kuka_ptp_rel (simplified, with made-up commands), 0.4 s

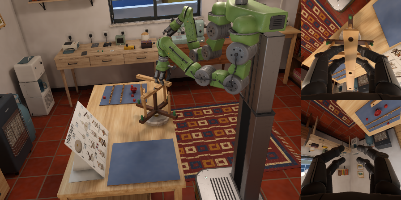R joints 67 22 32 106 133 156 13, 356 -649 470, 54 -47 -70, 66 75 0, 30, tips 18 -23 146, 18 23 146, -18 23 147, -18 -23 147. L joints -42 4 73 46 112 157 25, 447 -133 316, 10 -7 -99, 63 78 0, 23, tips 19 19 146, 18 -20 146, -18 -20 146, -18 19 146. Torso joints 834. Base. Camera 530 1345 1032, 0 -87 -50, -100 4 -7

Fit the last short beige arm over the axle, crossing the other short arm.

R: PTP_REL {A1 0.01, A2 0.60, A3 0.00, A4 -0.40, A5 -0.61, A6 0.74, A7 -0.56}
R: GRIP(29.6)
L: PTP_REL {A1 -0.39, A2 -0.71, A3 -0.63, A4 -2.67, A5 6.33, A6 -7.65, A7 6.14}
L: GRIP(8.4)
SET_torso({t1 -3.4})
